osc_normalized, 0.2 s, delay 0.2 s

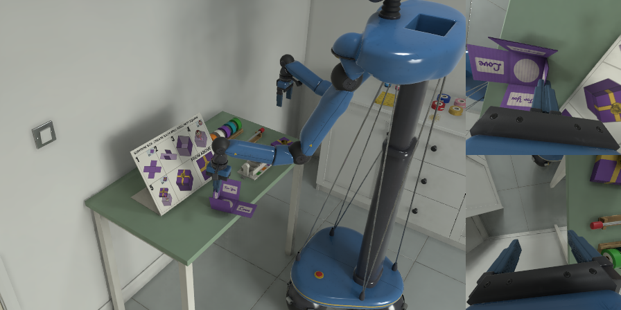R 571 -276 142, 0 0 -100, 0 100 0, 94. L 479 478 80, 9 3 -100, 97 24 9, 0. Base. Camera -446 1758 1356, 45 -68 -57, -83 -56 1

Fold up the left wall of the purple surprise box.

[0.000, 0.000, 0.000, 0.000, 0.000, 0.000, -1.00, -0.006, -0.017, -0.001, 0.007, -0.037, -0.097, 1.00, 0.000, 0.000, 0.000]
